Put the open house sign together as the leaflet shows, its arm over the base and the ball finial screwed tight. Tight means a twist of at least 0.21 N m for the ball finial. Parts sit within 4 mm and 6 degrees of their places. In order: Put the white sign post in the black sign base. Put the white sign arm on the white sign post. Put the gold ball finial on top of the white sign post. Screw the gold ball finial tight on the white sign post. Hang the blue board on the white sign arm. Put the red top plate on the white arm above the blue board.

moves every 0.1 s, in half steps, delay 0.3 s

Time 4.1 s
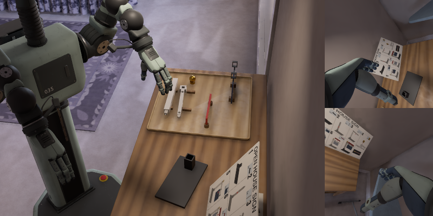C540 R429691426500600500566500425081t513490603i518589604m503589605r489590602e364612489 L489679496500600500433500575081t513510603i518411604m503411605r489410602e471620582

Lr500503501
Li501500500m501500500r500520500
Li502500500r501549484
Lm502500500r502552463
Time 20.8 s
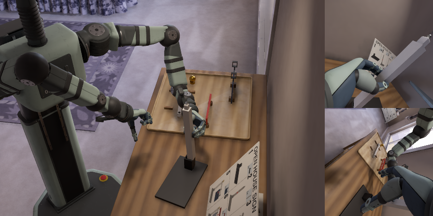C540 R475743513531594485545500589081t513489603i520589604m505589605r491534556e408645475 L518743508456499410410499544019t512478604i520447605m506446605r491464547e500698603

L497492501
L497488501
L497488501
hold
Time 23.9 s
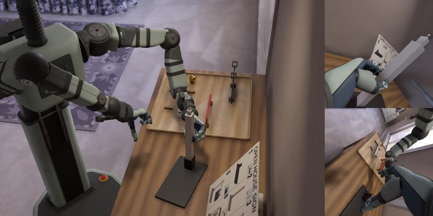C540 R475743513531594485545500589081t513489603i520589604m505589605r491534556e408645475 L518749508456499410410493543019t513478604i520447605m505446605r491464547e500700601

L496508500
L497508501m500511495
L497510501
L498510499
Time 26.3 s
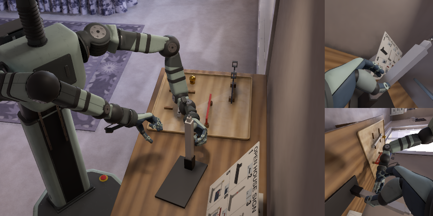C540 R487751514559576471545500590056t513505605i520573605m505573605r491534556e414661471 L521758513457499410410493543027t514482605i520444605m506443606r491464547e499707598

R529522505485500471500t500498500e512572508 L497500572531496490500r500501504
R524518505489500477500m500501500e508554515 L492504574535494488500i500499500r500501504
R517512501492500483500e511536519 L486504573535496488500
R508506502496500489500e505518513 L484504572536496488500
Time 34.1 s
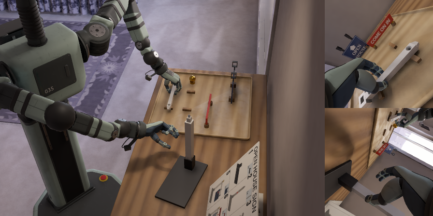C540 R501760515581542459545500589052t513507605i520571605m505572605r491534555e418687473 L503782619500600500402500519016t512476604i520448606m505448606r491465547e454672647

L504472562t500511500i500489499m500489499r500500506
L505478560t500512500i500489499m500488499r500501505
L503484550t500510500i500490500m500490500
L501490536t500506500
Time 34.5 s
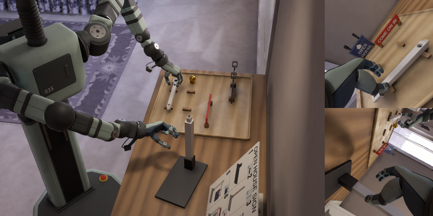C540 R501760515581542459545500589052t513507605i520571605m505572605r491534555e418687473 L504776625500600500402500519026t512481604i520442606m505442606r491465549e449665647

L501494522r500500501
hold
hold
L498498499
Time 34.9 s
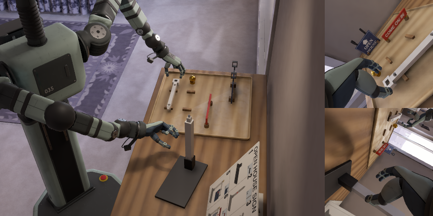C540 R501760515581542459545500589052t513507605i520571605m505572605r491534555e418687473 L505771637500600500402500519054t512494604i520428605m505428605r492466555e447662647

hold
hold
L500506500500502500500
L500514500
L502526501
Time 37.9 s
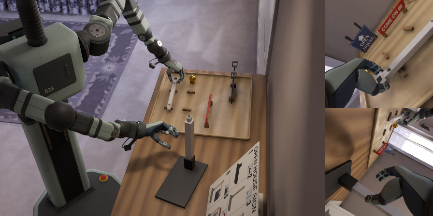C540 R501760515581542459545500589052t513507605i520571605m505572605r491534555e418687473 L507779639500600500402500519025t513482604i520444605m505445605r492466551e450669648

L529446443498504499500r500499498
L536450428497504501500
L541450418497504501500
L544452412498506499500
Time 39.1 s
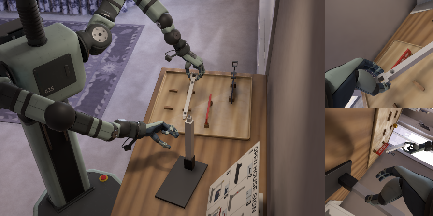C540 R501760515581542459546500589052t513507605i520571605m505572605r491534555e418687473 L527748600499600498404500527025t513482605i520444605m505445605r491464547e461653638

L541452413499504502500
L545450415500506500500e571562467
L545450419498506499500e575596462
L540456424498504499500
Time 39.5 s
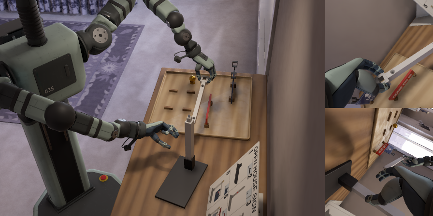C540 R501760515581542459546500589052t513507605i520571605m505572605r491534555e418687473 L538737578499600497405500531025t513482605i520444605m505445605r491464547e472658634

L531462430498504499500
L512470446500504500500
L499476460e533528454
Re502502501 L496480467500502500500e521502466
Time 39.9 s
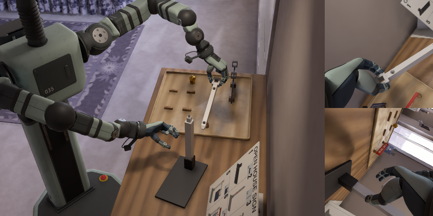C540 R501760515581542459545500589052t513507605i520571605m505572605r491534555e418687473 L548727560499600496406500535025t513482605i520444605m505445605r491464547e488676625

Re502504501 L497482468e517488473
Re501504498 L495482464500502500500e515482474
Re501504498 L482480454500504500500e514474471
L470476446e512468470
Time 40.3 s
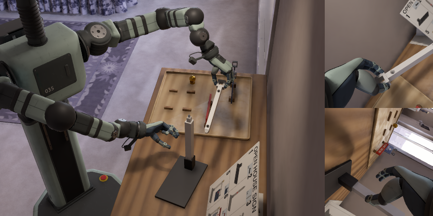C540 R501760515581542459546500589052t513507605i520571605m505572605r491534555e418687473 L550722550498600496407500537025t513482605i520444605m505445605r491464547e496684615

L457476440498504499500e512462466
L443478429e512456461
L435478423498504499500e512452451
L432476419500504500500e510444441
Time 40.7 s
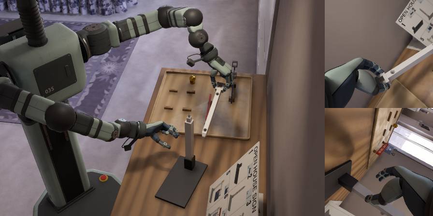C540 R501760515581542459545500589052t513507605i520571605m505572605r491534555e418687472 L548719542498600496408499539025t513482605i520444605m505445605r491464547e499679609

L429480420499504502500e506442436
L431480421497504501500e499440436
L435486427497506501500e493440439
L444494440e489446444
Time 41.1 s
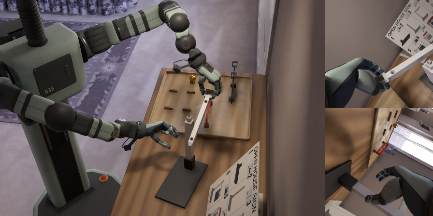C540 R501760515581542459546500589052t513507605i520571605m505572605r491534555e418687472 L534714524498600495409500541025t513482605i520444605m505445605r491464547e501668599

L458504458e490462456
L471512473e494478471
L483514485499502502500e497490483
L491512496e497496492
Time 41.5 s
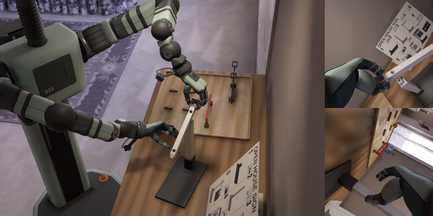C540 R501760515581542459545500589052t513507605i520571605m505572605r491534555e418688472 L521712509497600495410500544025t513482605i520444605m505445605r491464547e500655586

L496508500e499498497
hold
hold
hold
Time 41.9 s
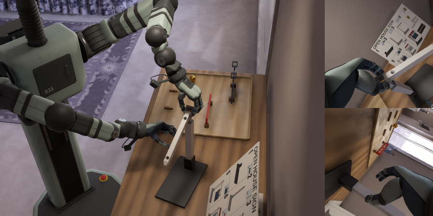C540 R501760515581542459545500589052t513507605i520571605m505572605r491534555e418688473 L517714505496600495411499545025t513482605i520444605m505445605r491464547e499652582

hold
L498498504498498499500
L498498504493498501500e498500510
L498498504488496503500
L497498505482494505500
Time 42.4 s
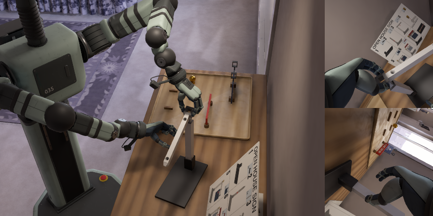C540 R501760515581542459545500589052t513507605i520571605m505572605r491534555e418688473 L517715505496600494411499545025t513482605i520444605m505445605r491464547e499651582

L497498505480492504500
L499498506482492505500
L498498504487494505500
L497496501490496502500
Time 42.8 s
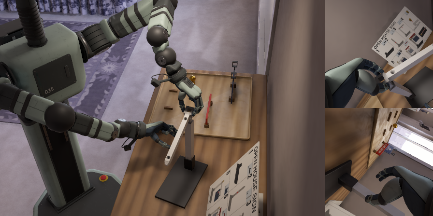C540 R501760515581542459545500589052t513507605i520571605m505572605r491534555e418688472 L517715505495599486409501542025t513482605i520444605m505445605r491464547e499653586

hold
L496498500
hold
hold
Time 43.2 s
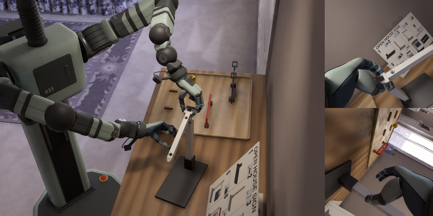C540 R501760515581542459545500589052t513507605i520571605m505572605r491534555e418688472 L518715506493597476407502538025t513482605i520444605m505445605r491464547e499656591

hold
hold
hold
L495498502
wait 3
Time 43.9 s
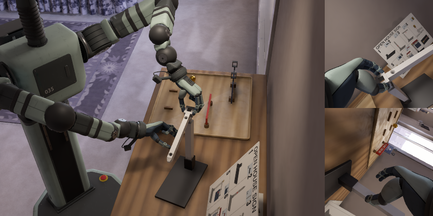C540 R501760515581542459546500589052t513507605i520571605m505572605r491534555e418688472 L518715506493597475407503537025t513482605i520444605m505445605r491464547e499656591

L497496501497502501500
L497496501494504504500
L497496501489506506500
L497496501484508506500t502470489i498514495m499517492
L496496503481508507500
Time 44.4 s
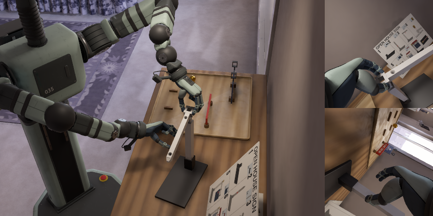C540 R501760515581542459545500589052t513507605i520571605m505572605r491534555e418688472 L517715506492596474408503538025t513482605i520444605m505445605r491464547e499656592

L498496504481508509500
L496496503486506507500
L497496501492504503500
hold
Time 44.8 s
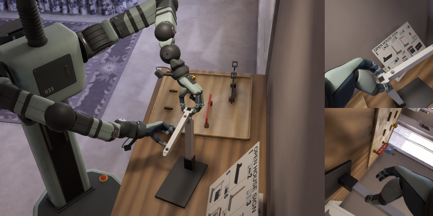C540 R501760515581542459545500589052t513507605i520571605m505572605r491534555e418688472 L517715506485592464410503543025t512482604i519444605m505445605r491464547e499662600

hold
L496498500499500502500
hold
hold
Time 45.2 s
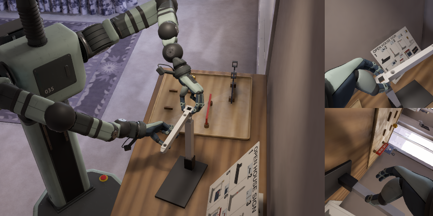C540 R501760515581542459545500589052t513507605i520571605m505572605r491534555e418688472 L517714506482590459411503545025t512482605i519444605m505445605r491464547e499666604

hold
L497500501
L497504501
L497506501498500499500
L497508501
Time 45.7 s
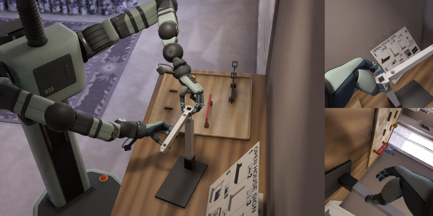C540 R501760515581542459546500589052t513507605i520571605m505572605r491534555e418688472 L517714506482589459411502545025t512482605i519444605m505445605r491464547e499666604

L497508501
L498508499
L498510499
L498510499
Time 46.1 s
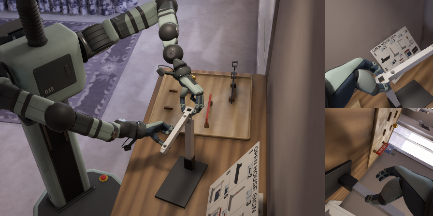C540 R501760515581542459545500589052t513507605i520571605m505572605r491534555e418688472 L517716506482589458411503545025t512482605i519444605m505445605r491464547e499667605

L496508500
L496508500
L497508501i499513496
L497510501
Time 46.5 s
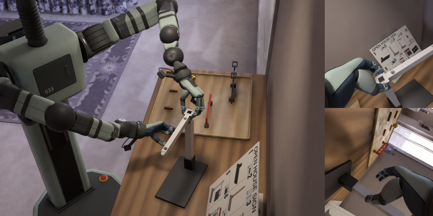C540 R501760515581542459545500589052t513507605i520571605m505572605r491534555e418688472 L518718506482589458411503545025t512482605i519444605m505445605r491464547e499668605

L497510501
L497510501
L497508501
L497508501
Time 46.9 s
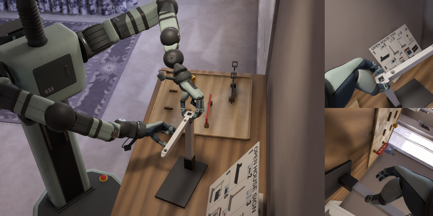C540 R501760515581542459545500589052t513507605i520571605m505572605r491534555e418688472 L518720506482589458411503545025t512482605i519444605m505445605r491464547e499669605

L496506500
L496504500
hold
hold
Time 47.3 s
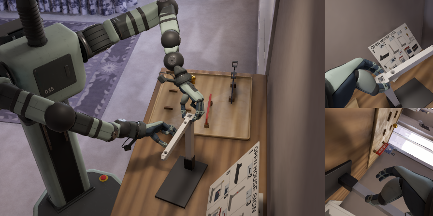C540 R501760515581542459545500589052t513507605i520571605m505572605r491534555e418688472 L518723506482589458411503545025t512482605i520444605m505445605r491464547e499670605

L497502501499500502500
hold
hold
Lt501477493i499510497m500513495
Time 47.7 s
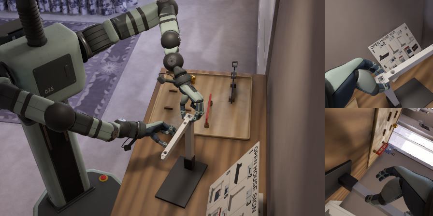C540 R501760515581542459546500589052t513507605i520571605m505572605r491534555e418688472 L517723506482589458411503545025t512482604i520444605m505445605r491464547e499670605

L499500502t500492498i500503499m500505498
Lt500501500i500499500m499500500
Lm499499500
L496494503i500499500m500499500
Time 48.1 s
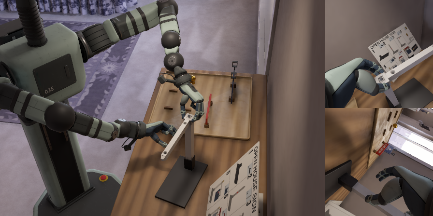C540 R501760515581542459545500589052t513507605i520571605m505572605r491534555e418688472 L517723506481589458411503545025t512482604i520444605m505445605r491464547e499670605

L499486506t500499500i500499500m500499500
L501474512t500502500i500497500m500497500
L501466521501500498500i500497500m500496500
L502468534t500504500i500494500m500493500r500501503
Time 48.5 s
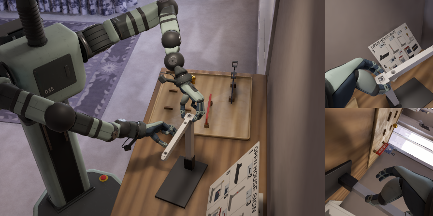C540 R501760515581542459545500589052t513507605i520571605m505572605r491534555e418688472 L518723506481589458411502545029t512485605i520443605m505443605r491464547e499670605

L506474549503500499500t500505500i500492500m500491500r500501504
L506490567505500498500t500506500i500490500m500490500r500500506
L502508580508498497500r500501505
L499522590511496496500r500501504
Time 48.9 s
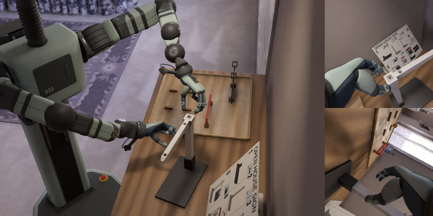C540 R501760515581542459545500589052t513507605i520571605m505572605r491534555e418688472 L519717512482589458411503545037t512487605i520438605m505437605r492465548e497671610

L500532595511496496500r500501503
L502536598511498496500
L502538598511498496500
L501538600511498496500e437556550
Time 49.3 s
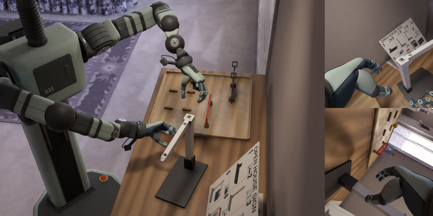C540 R501760515581542459545500589052t513507605i520571605m505572605r491534555e418688472 L520720530485592463410502543050t512492605i520430605m505429605r492466554e492681621

L503538601511496496500e432530550
L503538601511496496500e428516550
L502540598511496496500e424506548
L502540598511496496500e425498542
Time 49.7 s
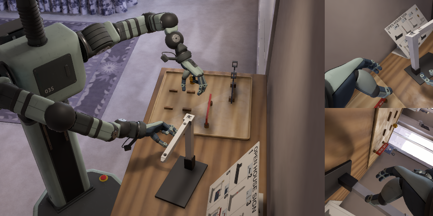C540 R501760515581542459545500589052t513507605i520571605m505572605r491534555e418687472 L522729552488594470409502542051t512492605i520430605m505429605r492466555e480697632

L504540599511496496500
L502538598511498496500
L501538596509498495500
L501538596509496495500
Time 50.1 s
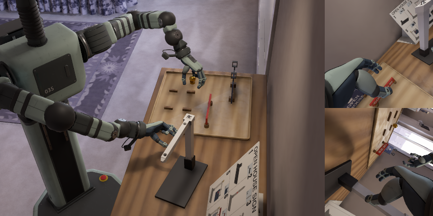C540 R501760515581542459545500589052t513507605i520571605m505572605r491534555e418688472 L523737571490597476408501540051t512492605i520430605m505429605r492466555e463699642

L502538598511496496500
L504536599511496496500
L503538601511496496500
L504538599511498496500
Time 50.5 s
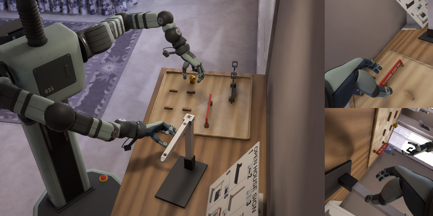C540 R501760515581542459545500589052t513507605i520571605m505572605r491534555e418688472 L524746595494598483407501537051t512492605i520430605m505429605r492466555e450703647

L502536598511498496500e479504501
L502534598511496496500e487504500
L503532597511496496500e491502500
L502536585508496497500
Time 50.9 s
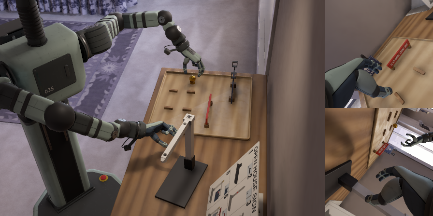C540 R501760515581542459545500589052t513507605i520571605m505572605r491534555e418688472 L526755617497600491407500536051t512492605i520430605m505429605r492466555e442704648

L499542572508498497500
L499540553506498496500
L498534537
L498524519503500499500
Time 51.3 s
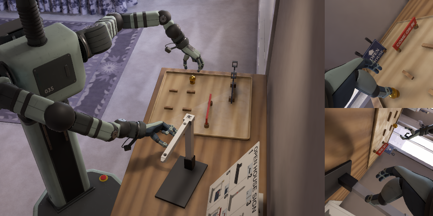C540 R501760515581542459545500589052t513507605i520571605m505572605r491534555e418688472 L527763637499600497406500533051t512492605i520430605m505429605r492466555e439704648

L499516506
hold
L498500499
hold
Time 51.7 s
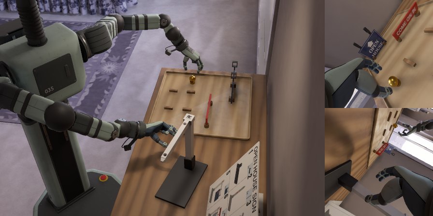C540 R501760515581542459545500589052t513507605i520571605m505572605r491534555e418688472 L527770644500600500406500533051t512492605i520430605m505429605r492466555e440705648

hold
R504502497 L496504498
R510504494e498514499 L496514498
R519510489e494528495 L496526498
R526514483e497532501 L496534498501498498500t500498500i500501500m501502500
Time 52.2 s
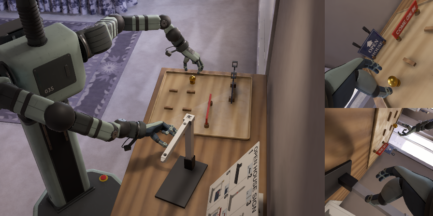C540 R501760515581542459545500589052t513507605i520571605m505572605r491534555e418688472 L527771644500600500406500533051t512492605i520430605m505429605r492466555e440706648

R531516481501498498500e500528509 L496538498t500495500i500505500m501505500
R531516481t500501500i500499500m500498500 L497536501
R529516485t500504500i500495500m500495500 L497526501t500496500i500505500m500505500e512504499
R528512487m500495500 L498514499t500496500i500505500m500505500e510492502
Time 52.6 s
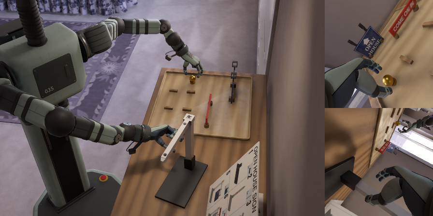C540 R506762512581542459545500589052t513507605i520571605m505572605r491534555e418692472 L527777644501600500405501532050t512492605i520430605m505430605r492466555e440708647

R524510487t500504500i500495500m500495500 Lt500496500i500506500m500505500
R519508489t500504500i500495500m500495500 Lt500496500i500506500m500505500
R512506493t500504500i500495500m500495500 Lt500496500i500506500m500505500
R506504496t500504500i500495500m500495500 Lt500496500i500506500m500505500
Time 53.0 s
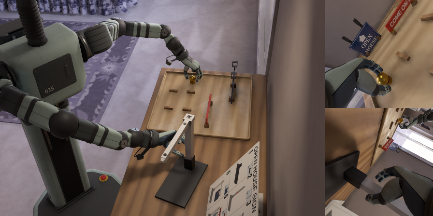C540 R513766509581541459545500589045t513510605i520567605m505567605r491534555e418697475 L527783644501600500405501532038t512487605i520436606m506436605r492466555e441709646

Rt500504500i500494500m500495500 L497500501t500495500i500506500m500505500
R498498499t500505500i500494500m500495500 Lt500500499i500504500m500501500
Rt500505500i500494500m500495500 Lt501493499i499503499m500503499
Rt500505500i500494500m500495500 Lt501486497i499505498m499505498r500500498
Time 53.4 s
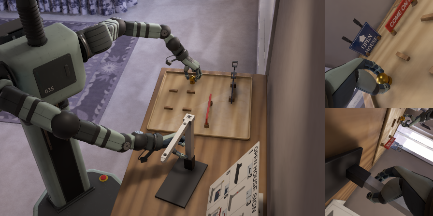C540 R516768507581542459545500589035t513514605i520561606m505561605r491534555e419700477 L527783644501600500405501532028t512483605i520443606m506441606r492466555e441709646

Rt500505500i500499500m500495500 Lt502481496i499507498m499508497
Rt500506500m500500499 Li499508498r500500497
Rt500506499m500501499 Li499509498m500510497
Rt500503499i500495499m500497499 Lt500488497i499509498m500510497r500500498
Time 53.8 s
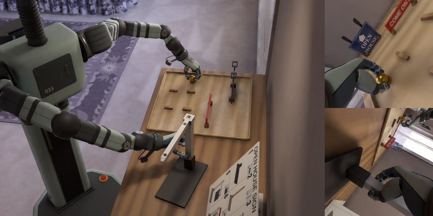C540 R516768507581542460545500589025t513519605i520556606m505557606r491534555e419700477 L527783644501600500405501532025t513482604i520445605m506443605r492466555e441709646

Rt500508498i499491498m500492498r500500499 Lr500500498
Rt501513496i498488497m499488497r500500497 Lt500487496i498508497r500500498
Rt501516495i498488497m499489496 L497496501m500508497r500500498
Ri499490497 L496490498
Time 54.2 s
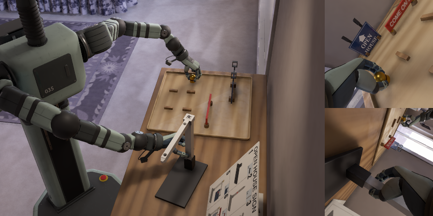C540 R516768507581542459545500589022t513523605i520557606m505557605r491534555e419700477 L527783644501600500405501532017t513476604i520448605m505445605r492466552e441709646

Rr500500498 L497482496i499507498r500499498
Rr500500498 L498470499
Rr500500498 L501458498
L502446490
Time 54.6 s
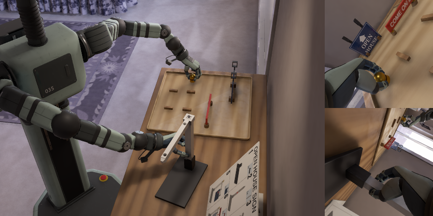C540 R516768507581542460545500590019t513523604i520555606m505555605r491534552e419700477 L527782644501600500405501532017t513476604i519448605m505446605r492466550e441709646

Ri498490497r500501498 L507436481t500486496r500499499
L515434467e512484503
L523436451500498500500
Rr500501498 L530438432
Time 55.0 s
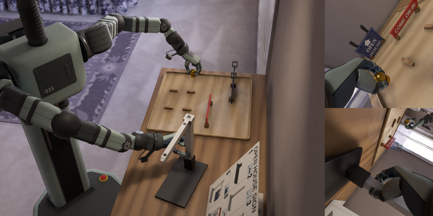C540 R516768507581542460545500590019t513523604i520555606m505555605r491534550e419700477 L528773643501600500405501532017t513476604i520448605m505446605r492465548e440705648

L533442420500496500500
L537442416
L538440414500496500500
L538440414e568484483
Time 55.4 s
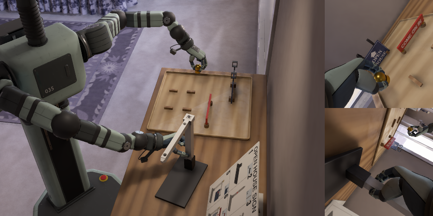C540 R516768507581542460545500590019t513523604i520555606m505555605r491535548e419700477 L534760631501600500405501531017t512476604i520448605m505446605r492464547e443701648

L538444414500496500500
L538444414
L537446418500496500500
L536442420
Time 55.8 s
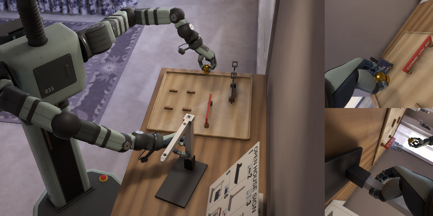C540 R516768507581542460545500590019t513523604i520555606m505555605r491535547e419700477 L541749615501600501404500528017t512476604i520448605m505446605r492464547e456697646

L537438418500496500500
L536440415
L535442412501498498500
L524446412501496498500
